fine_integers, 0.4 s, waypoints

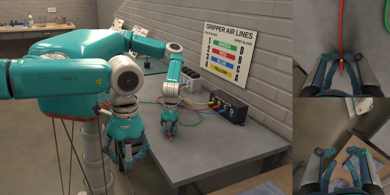R 334 -442 248, -1 0 -100, 91 42 -1, 37, tips 0 -25 124, 25 0 123, 0 25 123, -25 0 123. L 382 28 13, 1 -3 -100, 45 89 -2, 16, tips 0 13 123, 14 0 123, 0 -16 124, -17 0 124. Base. Camera 477 -835 614, -21 87 -44, 97 24 0
33441,-44225,24829,-16959,-26381,74,3666,0,-2518,12354,2510,0,12340,0,2487,12322,-2522,0,12335,38172,2813,1268,7188,30364,-458,1615,0,1337,12298,1358,0,12254,0,-1618,12379,-1717,0,12359,0,0,0

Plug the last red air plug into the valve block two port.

33469,-44221,24833,-16960,-26380,77,3665,0,-2512,12370,2555,0,12329,0,2479,12327,-2548,0,12372,38173,2871,1097,7173,30376,-472,0,0,-1419,10271,-2261,0,9218,0,2366,8990,2260,0,8989,-5,0,-1
